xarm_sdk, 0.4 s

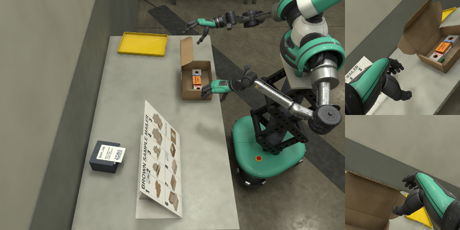R 582 -96 255, 61 24 -76, 79 -11 60, 79, tips 15 2 125, 21 103 125, 4 90 125, -12 90 122, -28 86 109. L 490 261 176, 18 -7 -98, -92 33 -19, 68, tips 15 -5 124, 21 -88 125, 4 -89 125, -12 -90 122, -28 -91 109. Base. Camera 678 1224 1208, 1 -63 -77, -100 -1 0
right.set_servo_cartesian([581.8, -95.6, 254.5, 141.5, -14.8, 93.9])
right.set_gripper_position(700)
right.move_thumb(15.1, 2.4, 124.9)
right.move_index(21.1, 102.7, 125.2)
right.move_middle(4.0, 90.3, 125.4)
right.move_ring(-12.3, 90.4, 121.6)
right.move_little(-27.5, 85.7, 109.5)
left.set_servo_cartesian([490.0, 261.0, 175.5, -168.9, -0.4, -109.8])
left.set_gripper_position(602)
left.move_thumb(14.6, -5.4, 124.4)
left.move_index(21.2, -88.2, 125.1)
left.move_middle(3.9, -88.7, 125.1)
left.move_ring(-12.4, -89.6, 121.8)
left.move_little(-27.5, -90.7, 108.7)
base.move(0.0, 0.0, 0.0)

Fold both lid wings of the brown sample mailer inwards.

right.set_servo_cartesian([619.7, -196.8, 247.8, 164.2, -34.3, 92.0])
right.set_gripper_position(578)
right.move_thumb(15.1, 10.7, 124.8)
right.move_index(21.1, 102.8, 125.6)
right.move_middle(4.0, 81.2, 125.5)
right.move_ring(-12.3, 81.3, 121.6)
right.move_little(-27.5, 83.1, 109.1)
left.set_servo_cartesian([573.2, 243.3, 180.8, -171.9, -24.7, -99.1])
left.set_gripper_position(512)
left.move_thumb(14.3, -8.9, 124.4)
left.move_index(21.2, -82.6, 125.1)
left.move_middle(3.9, -83.9, 125.1)
left.move_ring(-12.4, -80.9, 121.8)
left.move_little(-27.3, -83.0, 109.5)
